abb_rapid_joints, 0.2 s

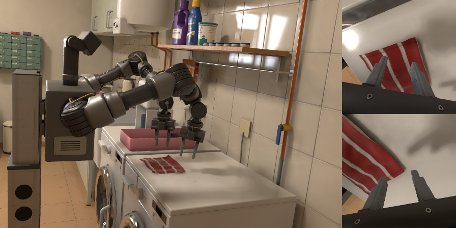R joints 117 7 -123 82 -65 38 -75, 556 -110 931, -13 2 -99, 85 -52 -12, 46. L joints 121 6 -117 103 -60 24 66, 492 56 935, 2 -1 -100, 86 -51 2, 43. Torso joints 637. Base. Camera -46 -1429 1375, 35 92 -18, 94 -34 8
T_ROB_R: MoveAbsJ [116.7,7.1,-123.2,82.4,-65.4,37.6,-74.9], vmax, fine, tool0;
T_ROB_R: g_MoveTo 46.1;
T_ROB_L: MoveAbsJ [120.7,5.9,-116.7,103.1,-60.1,23.7,65.6], vmax, fine, tool0;
T_ROB_L: g_MoveTo 43.3;
Set_torso [636.9];
Set_base [0.0,0.0,0.0];

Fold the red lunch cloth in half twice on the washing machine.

T_ROB_R: MoveAbsJ [116.3,6.3,-122.2,80.8,-67.9,37.8,-67.8], vmax, fine, tool0;
T_ROB_L: MoveAbsJ [122.1,5.5,-116.1,106.8,-59.5,21.6,60.8], vmax, fine, tool0;
T_ROB_L: g_MoveTo 46.3;
